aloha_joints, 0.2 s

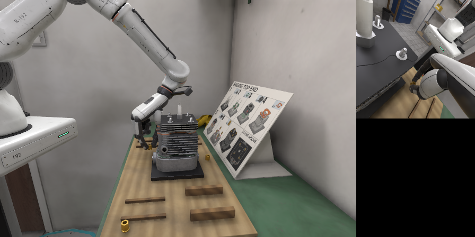R joints -33 41 95 -33 97 146, 456 214 854, 0 0 -100, -79 -61 0, 0, tips 21 50 176, 23 80 177, 9 62 96, -14 58 85, -30 58 77. Torso joints 549. Base. Camera 686 -410 1144, -18 94 -28, 98 18 -1
[-0.568, 0.711, 1.652, -0.573, 1.700, 2.556, 0.00, 0.021, 0.050, 0.176, 0.023, 0.080, 0.177, 0.009, 0.062, 0.096, -0.014, 0.058, 0.085, -0.030, 0.058, 0.077, 0.549, 0.000, 0.000, 0.000]

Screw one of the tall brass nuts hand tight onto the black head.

[-0.568, 0.678, 1.649, -0.595, 1.751, 2.533, 0.00, 0.023, 0.063, 0.172, 0.025, 0.067, 0.173, 0.009, 0.062, 0.092, -0.015, 0.059, 0.081, -0.030, 0.059, 0.074, 0.548, 0.000, 0.000, 0.000]
